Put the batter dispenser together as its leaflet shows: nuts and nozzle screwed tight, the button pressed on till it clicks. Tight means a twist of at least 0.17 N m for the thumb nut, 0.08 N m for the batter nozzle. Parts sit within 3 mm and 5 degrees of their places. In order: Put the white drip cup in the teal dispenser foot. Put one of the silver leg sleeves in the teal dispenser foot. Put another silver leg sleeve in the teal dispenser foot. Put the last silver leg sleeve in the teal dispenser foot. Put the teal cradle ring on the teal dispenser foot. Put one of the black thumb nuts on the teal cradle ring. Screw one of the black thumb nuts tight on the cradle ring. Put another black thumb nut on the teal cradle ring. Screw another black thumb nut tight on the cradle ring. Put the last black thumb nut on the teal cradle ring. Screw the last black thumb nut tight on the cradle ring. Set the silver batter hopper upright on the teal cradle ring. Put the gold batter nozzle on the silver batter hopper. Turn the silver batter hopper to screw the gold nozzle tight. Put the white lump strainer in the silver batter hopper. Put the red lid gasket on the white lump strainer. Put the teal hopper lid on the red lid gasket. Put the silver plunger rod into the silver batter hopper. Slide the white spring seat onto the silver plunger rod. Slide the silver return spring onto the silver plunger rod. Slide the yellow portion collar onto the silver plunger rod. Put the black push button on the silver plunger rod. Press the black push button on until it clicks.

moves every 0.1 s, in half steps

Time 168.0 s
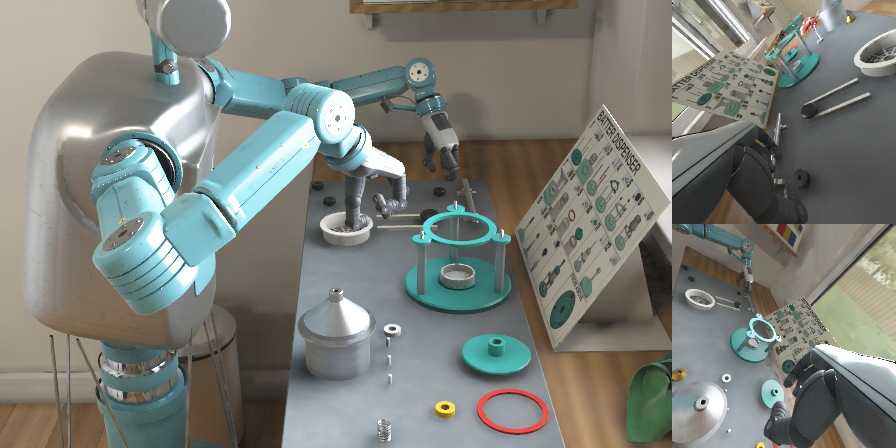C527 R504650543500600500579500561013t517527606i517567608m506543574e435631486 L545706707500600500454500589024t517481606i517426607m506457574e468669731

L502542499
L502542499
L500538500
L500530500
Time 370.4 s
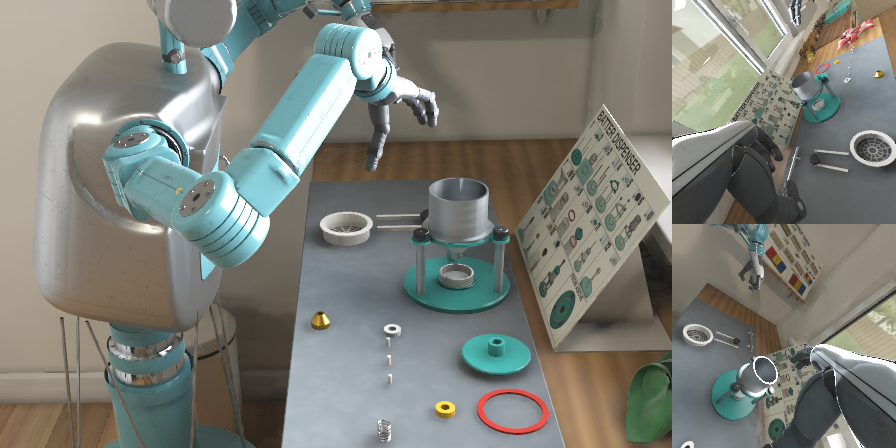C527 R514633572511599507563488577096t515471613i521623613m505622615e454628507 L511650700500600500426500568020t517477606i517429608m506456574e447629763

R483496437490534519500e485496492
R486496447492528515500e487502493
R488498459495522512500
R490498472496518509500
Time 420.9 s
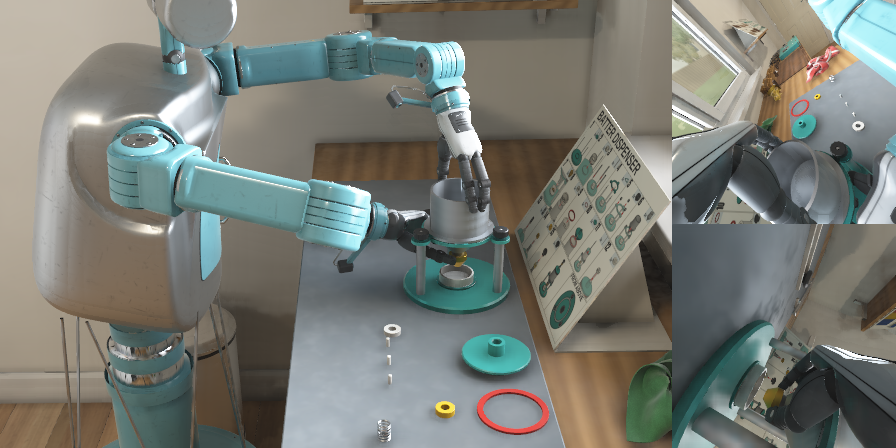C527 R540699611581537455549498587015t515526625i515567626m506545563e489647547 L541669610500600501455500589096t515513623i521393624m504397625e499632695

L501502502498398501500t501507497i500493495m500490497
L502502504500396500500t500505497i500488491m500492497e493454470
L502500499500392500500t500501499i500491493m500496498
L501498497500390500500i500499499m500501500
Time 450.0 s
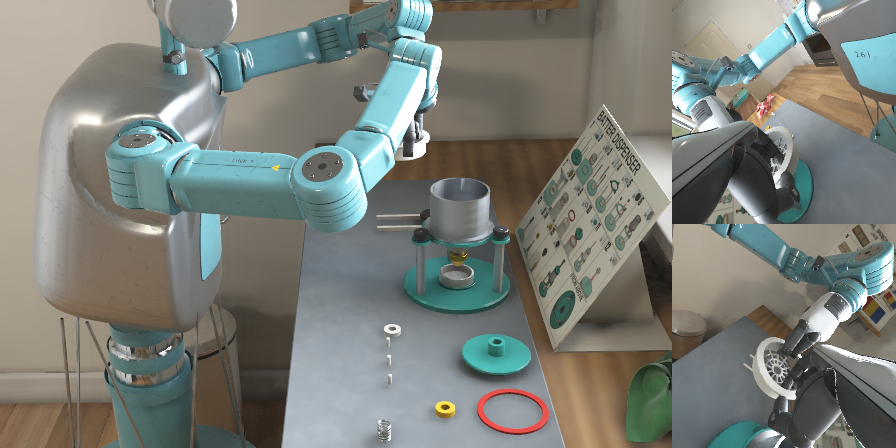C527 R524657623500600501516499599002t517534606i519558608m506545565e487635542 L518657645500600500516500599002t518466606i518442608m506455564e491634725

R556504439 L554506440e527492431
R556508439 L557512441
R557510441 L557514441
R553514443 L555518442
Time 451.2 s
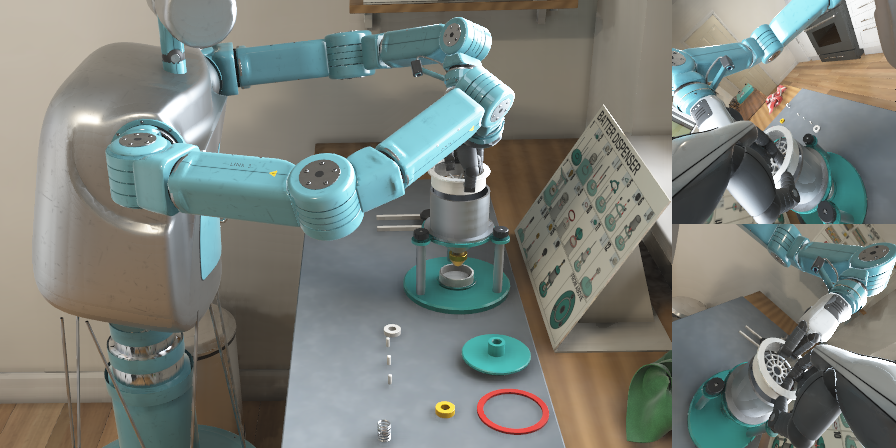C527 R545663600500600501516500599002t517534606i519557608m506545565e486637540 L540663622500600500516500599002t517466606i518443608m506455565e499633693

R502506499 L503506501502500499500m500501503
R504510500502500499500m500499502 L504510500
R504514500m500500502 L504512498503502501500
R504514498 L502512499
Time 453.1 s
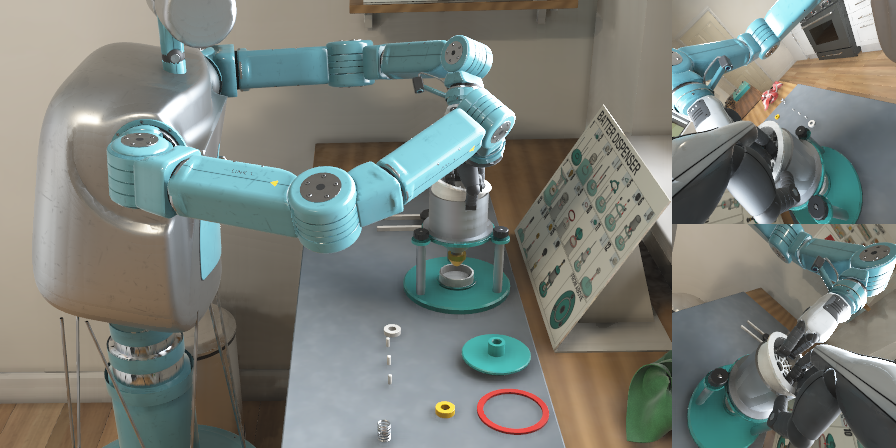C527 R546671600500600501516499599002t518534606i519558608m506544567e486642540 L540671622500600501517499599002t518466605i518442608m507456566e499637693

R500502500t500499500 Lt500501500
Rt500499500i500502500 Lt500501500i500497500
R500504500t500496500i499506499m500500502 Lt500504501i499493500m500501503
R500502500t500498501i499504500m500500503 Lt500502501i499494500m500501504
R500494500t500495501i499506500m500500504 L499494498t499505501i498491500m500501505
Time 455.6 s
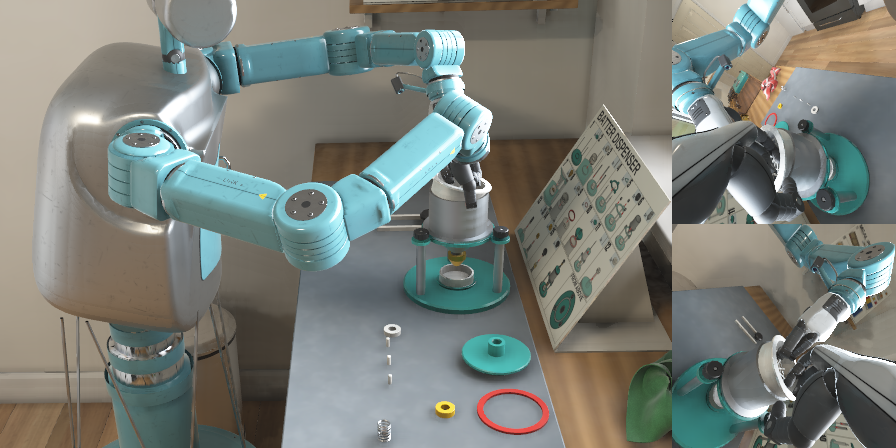C527 R546667599521597507512491599013t517527606i518567608m506544574e482644531 L540668622522597507511490599013t517473606i517433608m506457574e498633700

Rt500503500i500497500 Lt500497500i500503500
Rt500505500i500495500 Lt500495500i500505500
Ri500495500
Ri501495500 Li500505500
Ri501495500 Lt500498500i500505500
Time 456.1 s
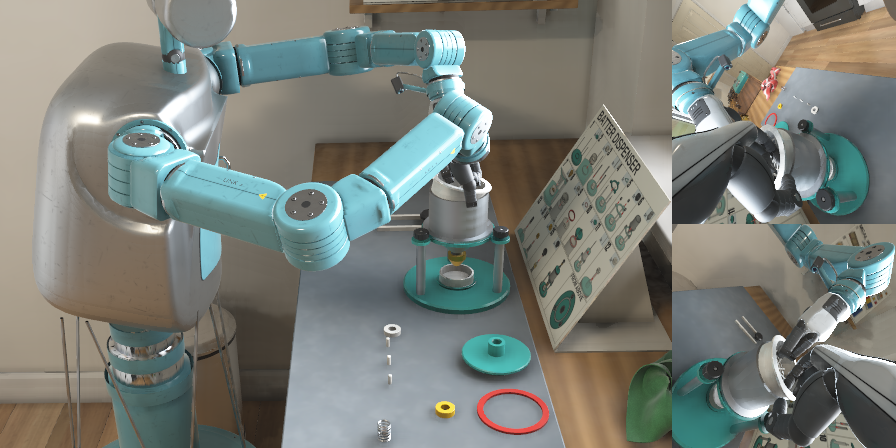C527 R546667599521598507512491599006t517532606i518562608m506544574e482644531 L540668622522597507512490599006t517469607i518438608m507457574e498633700

Rt501501500i501495500 Li500505500
Rt501502500i500499500 Lt500498500i500505500
R499500498t500503500 Lt500497500i500501500
Rt500504500 Lt500496500
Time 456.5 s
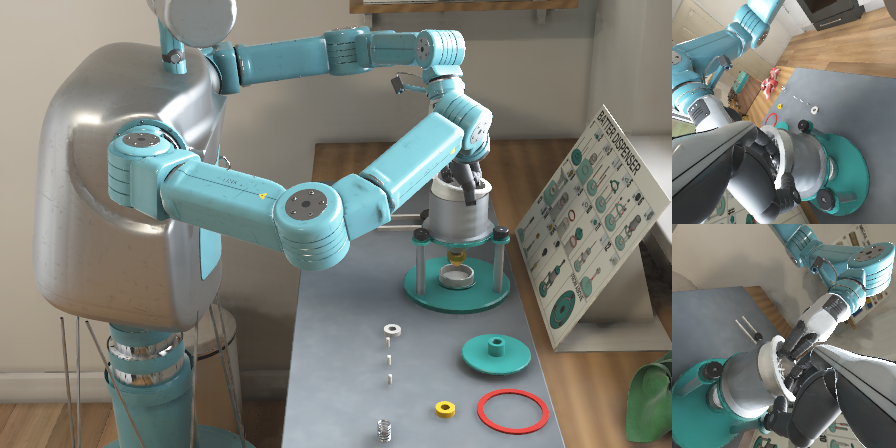C527 R546667599521598507512491599003t518534606i518559608m506544574e482644531 L540668622522597507512490599002t517467607i518442609m507457574e498633700

Ri500500499 Lt500500499i500502499
Rt500503500 Lt501499498i501505498m500500497
Rt500499499i500497499m500500499 Lt501500498i501504498
Rt500499499m500500497 Lt500499499m500500497
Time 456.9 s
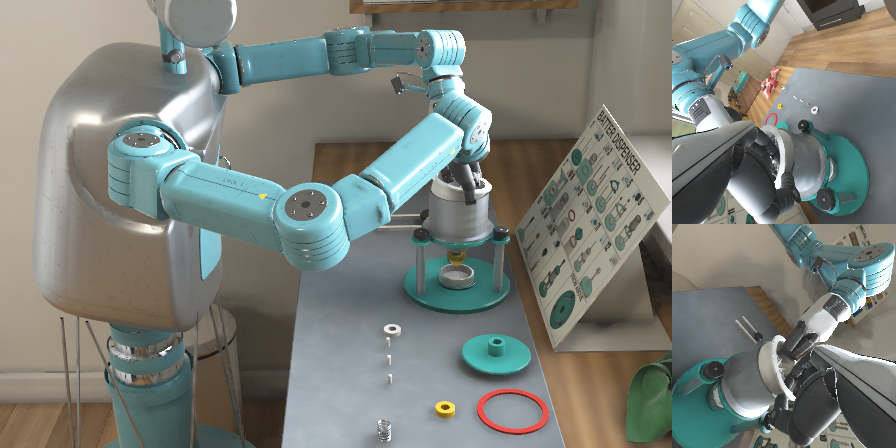C527 R546667599521598507512491599000t518537606i518560608m506544574e481644531 L540668622522597507512490599002t518466606i518443608m507457572e498633700

R500500500 Lm500500497
Rm500500497 L498500501
Rm500500497 Lm500500498
Ri501497498m500500497 Lt500499499i501504498m500499498
Rt500502499i501496498m500500497 Lt500498499m500499498
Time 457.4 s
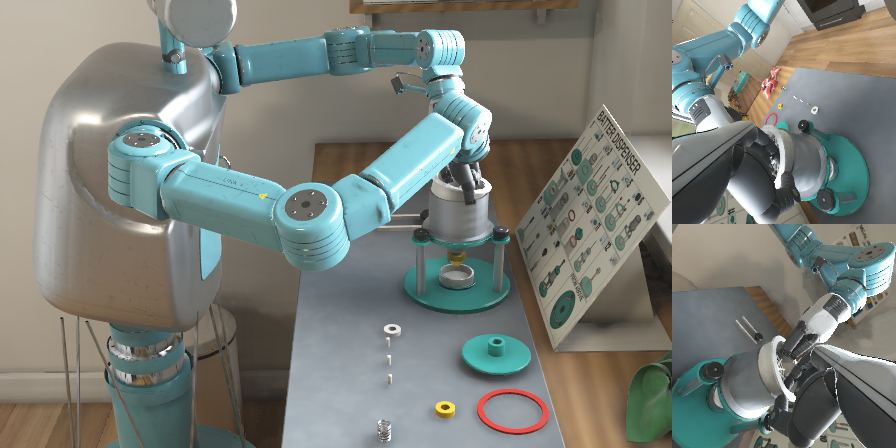C527 R546667599521598507512491599001t518535606i518559608m507544569e481644531 L540668622522597507511490599002t518466606i519442608m507456568e498632700

Rm500500497 Li501505498m500500497
Rm500500497 Lm500500497
Rt500502499
Rm500500498
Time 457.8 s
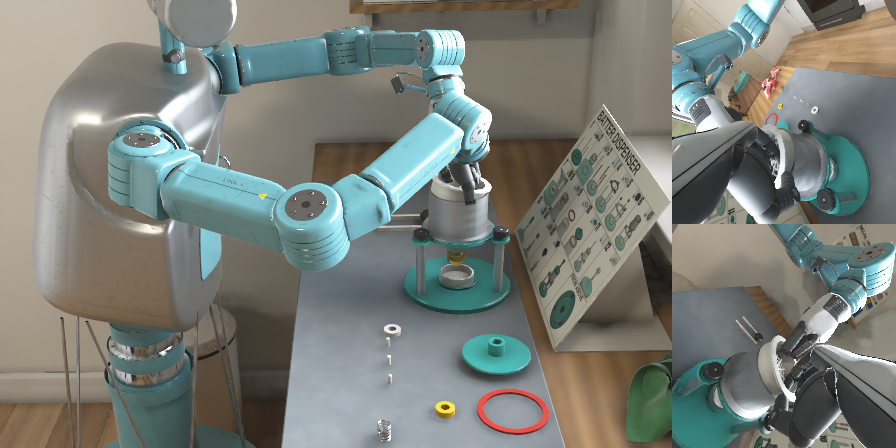C527 R545667599521598507512491599001t518536605i519559608m507544566e481644531 L540668622522597507511490599002t518466606i519443608m507456565e498632700

R502498499498500505500 L501496502498502505500
R502494499497500511500 L501494502497502511500
R504492500496500514500 L501492502496500514500
R504490500496500514500 L501492502497500515500
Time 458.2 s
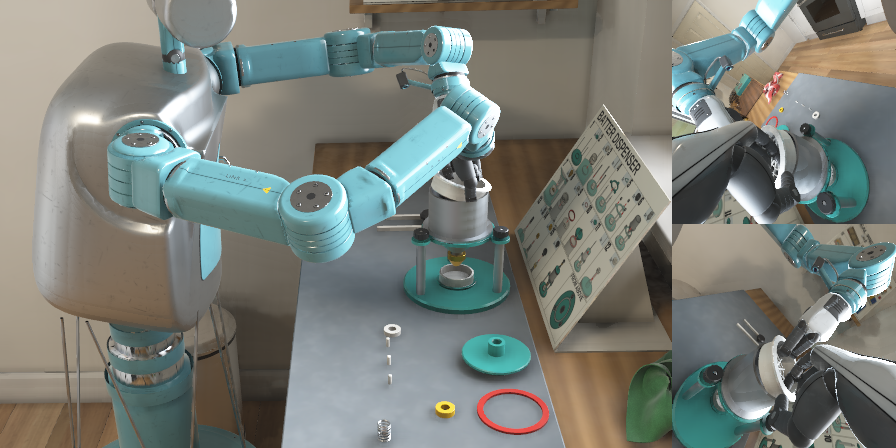C527 R546666599514599505512493599000t518536605i519559608m507544565e483642534 L540666622514599505512493599002t518466606i519443609m507456565e498633699

R504492500496500514500 L503490501497500515500
R504492500496500514500i500496498 L503492501496500514500
L501496502
hold
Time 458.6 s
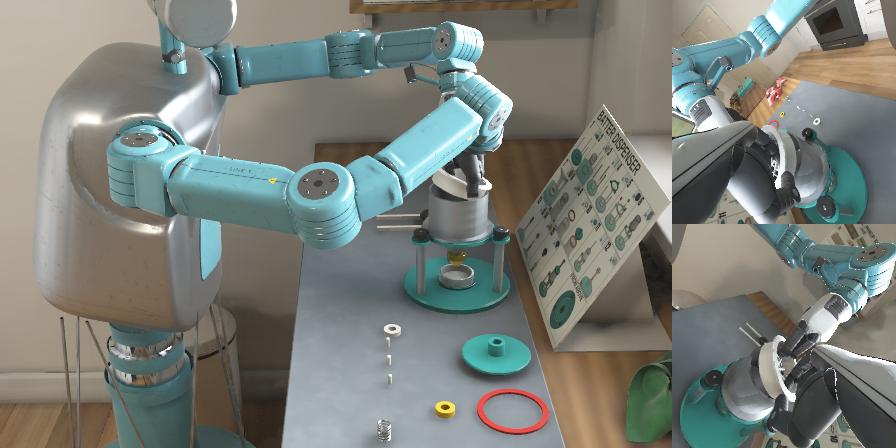C527 R546665600506600503512497599000t518536605i518559608m507544565e486640539 L540665622507600503513497599002t518466606i519443609m507456565e498633696

R501498497
R501498497500502500500
hold
hold
R499500498503500492500 L498498501503500492500
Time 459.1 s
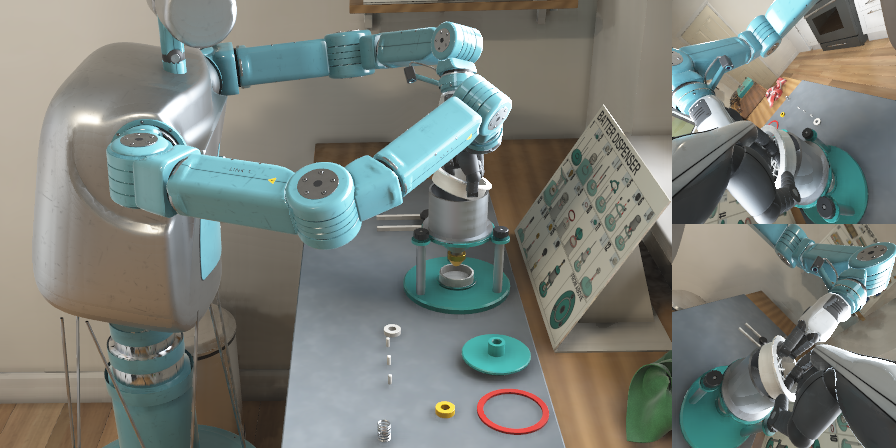C527 R546665599506600503513497599000t518536605i518559608m507544565e486640539 L540665622507600503513497599002t518466606i519442609m507456565e498633696

R499500498506500481500 L498498501506500481500
R496500497508500476500 L496498500509500477500
R496500497506500477500 L496500500506500477500
R497500499506500477500 L497500499506502477500e497486520
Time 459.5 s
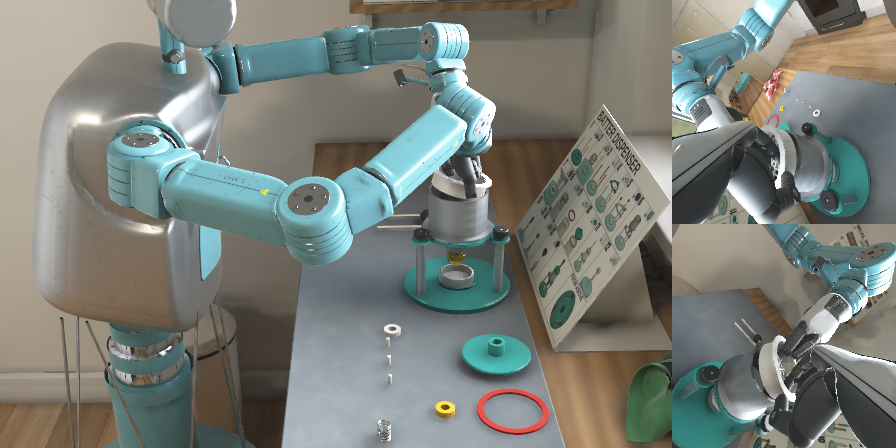C527 R546665599521598507512491599000t518536605i518558608m507544565e482643532 L540665622521598507511491599002t518466606i519443609m507456565e498632699

R499500498508500476500 L498500501506502477500
R498500496508500476500e476512467 L497500499508500476500
R498500496507500478500 L495500498507500478500
R499500498504500486500 L497498499504500486500
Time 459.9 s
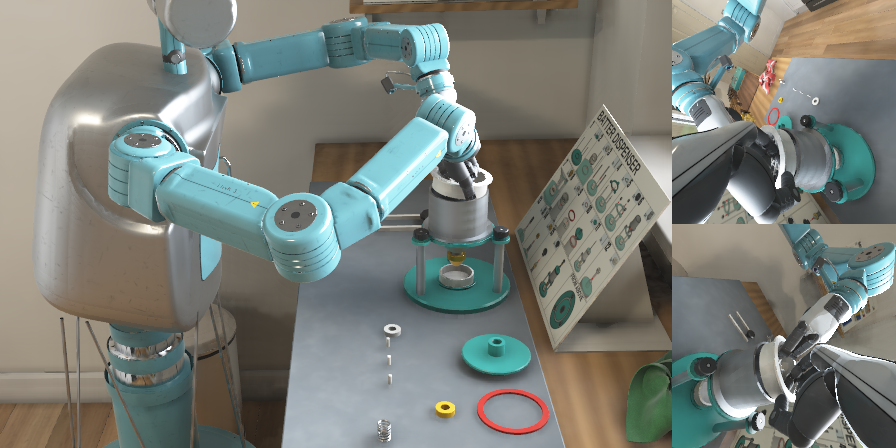C527 R546664599537592511509484598000t518536605i518558608m507544565e478646526 L540664621537592511510484598002t518466606i519443609m507456565e497628702

hold
hold
hold
R499502498500500496500 L498504501502500495500
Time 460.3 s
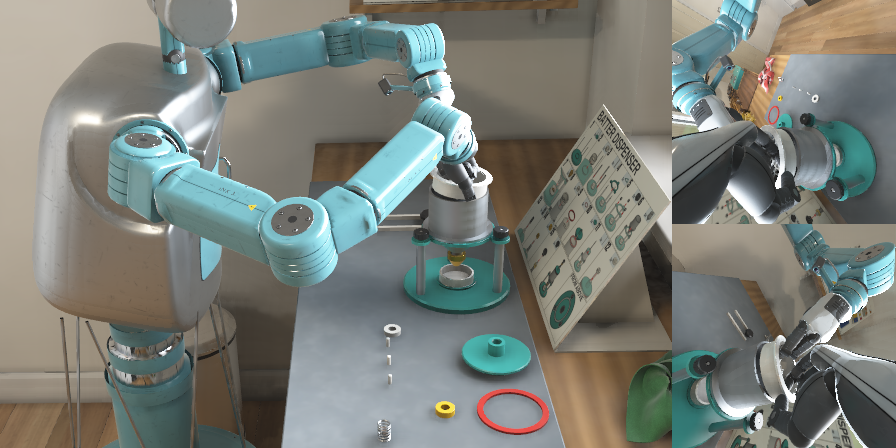C527 R546665599539591512509483598000t518536605i518558608m507544565e477646526 L540664621539591512509483598002t518466606i519443609m507456565e497628702

R499506498503500492500 L498506501503500492500
R498508496503500492500 L496508502503500492500
R499510498503500492500t501502499 L498512501501500493500
R499512498501500493500 L498514501501502493500
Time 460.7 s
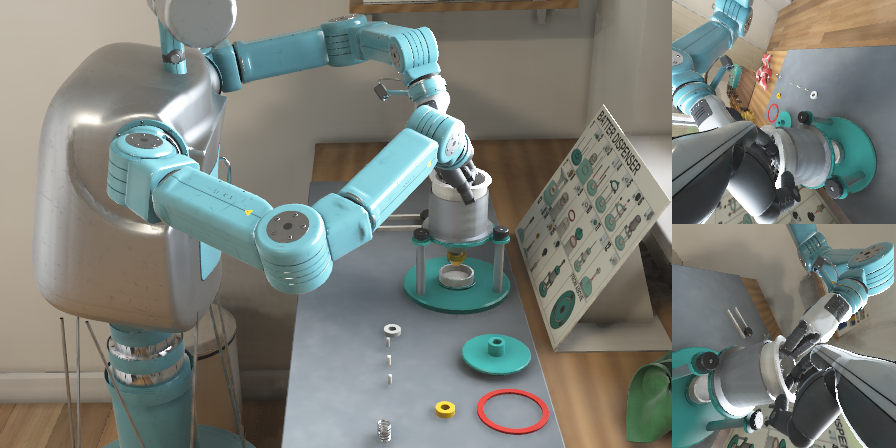C527 R546666599544589513508482598000t518536605i518558608m507544565e475648524 L540666621544589513508482598002t518466606i519443609m507456565e497628703

R499512498502500495500 L498516501502502495500
R499514498500500496500 L498516501503500496500
R499514498500500496500 L498516501501500497500
L499510503501500497500
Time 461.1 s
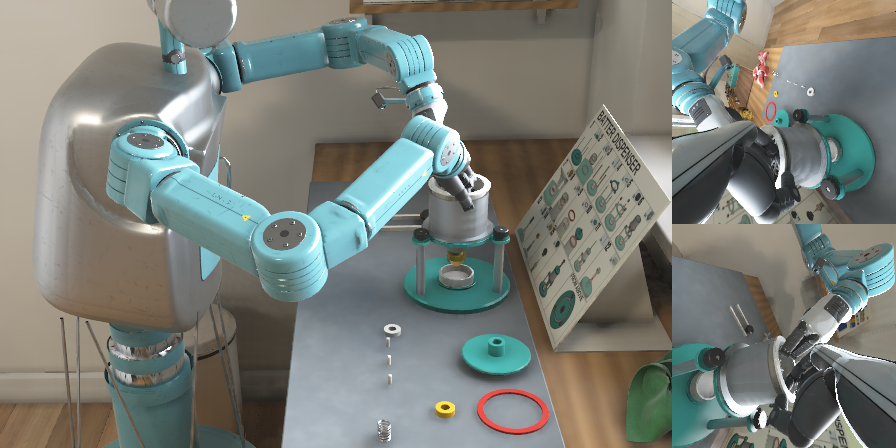C527 R546669599547587514507481598000t518536605i518558608m507544565e474650522 L540669621547587514508481598002t518466606i519443609m507456565e497630704

L499504503
hold
hold
R502502499t500501500i500498500 Lt499499500i500503498
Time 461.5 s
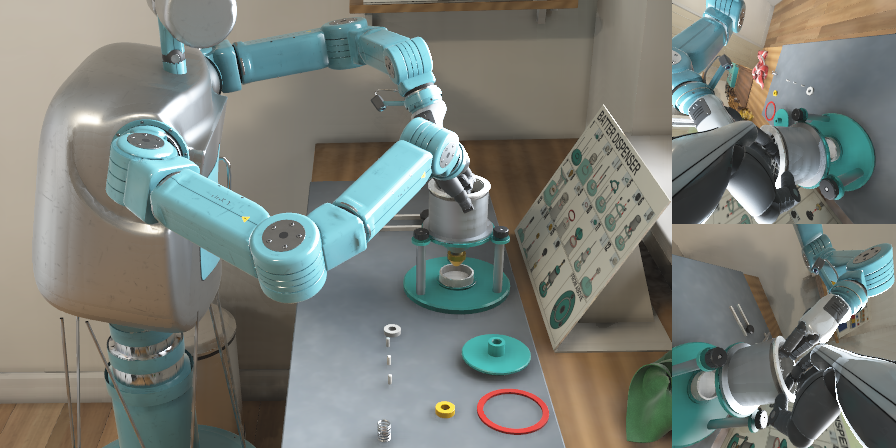C527 R545669599547587514507481598000t518536605i518558608m507544565e474650522 L540669621548587514507480598002t518466606i519442609m507456565e497630704

R502504499t500500499i500499500 L499504503t500501500i500501500
Rt500499500i500501500 Li500499500
R500502500t500500499i500500499 L498504501
R500502500t500499500i500501499 Lt500501500i500499500
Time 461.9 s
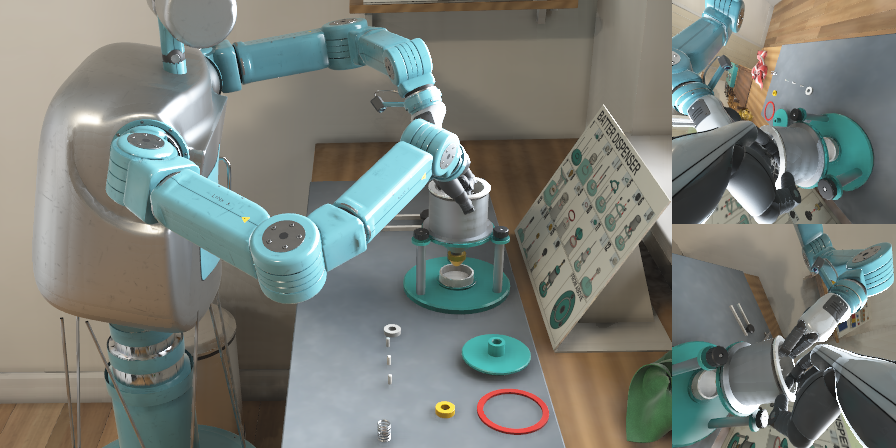C527 R546670599547587514507481598001t518535605i518559608m507544565e474651522 L540670622547587514508480598003t518467606i518441609m507456565e497630704

Ri500500499
R500492500t500494501i499506500 L500492500t500506500i500493499m500500501
R498482501t500497501i499504500m500500503 L500482500t500502500i500495499m500500503
R498472501t499493502i499507500m500499505 L500470500t499506500i499492499m500501505
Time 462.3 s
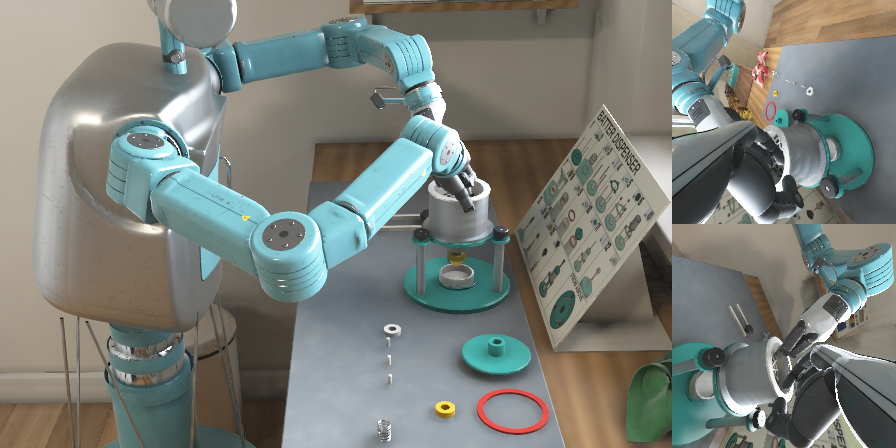C527 R546667599547587514507481598007t518532606i518564608m507544566e474650522 L540668622547587514508480598010t518471606i518436608m507456567e497629704

R499466503t499495501m500500506 L499464498t499502500i499496499m500500506
R498460501m500500506 L499462498m500500505
R498460501 L500462500m500500504
R499474498m500500503 L500474500i500501500
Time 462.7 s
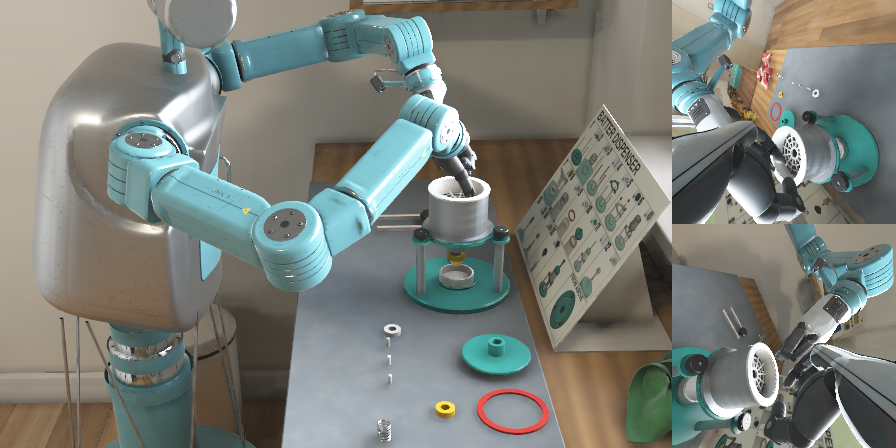C527 R545659599547587514507481598013t517527607i517567607m507544573e475647523 L540660622548587514508480598013t517473606i517432607m507457573e497626703

R500490500
hold
Lm500500501
R500500496500502500500 L499500503498498501500
R500502475499506503500 L492498524496492505500e494496528
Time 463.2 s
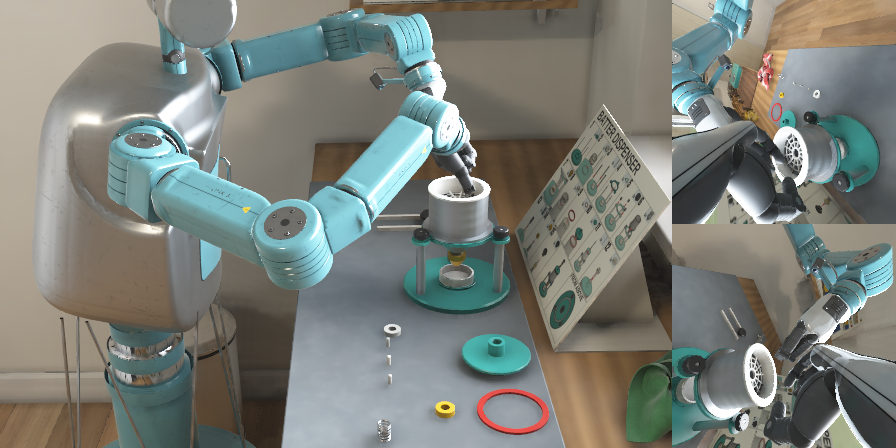C527 R545659599547587513508481598014t517527607i517567607m507544574e475646523 L540659622547587514507481598013t517473606i517433607m507457574e497625704

R498502449499510507500t500501500 L485494549494484505500e488492551
R497500425499514512500t500501500i500499500 L478488570491476509500e480494574
R498500406499516512500t500500499 L473486582489472513500
R499500399498518513500t500499500 L470486588487470514500
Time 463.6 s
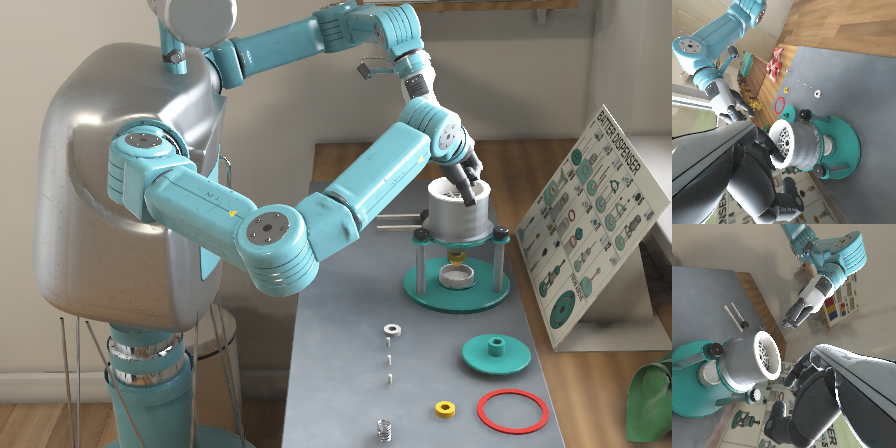C527 R545659584542590509518482597013t517528606i517567607m507544574e469645517 L535657635539591515493487599013t517473606i517433607m507457574e493624717

R498498397498518514500t500499500e462486466 L470490588490468515500
R499498399498518514500t500500501 L468488589490468515500
R501500398498518514500t500501500 L466486590490470515500
R501502398498518514500 L467490592487470514500
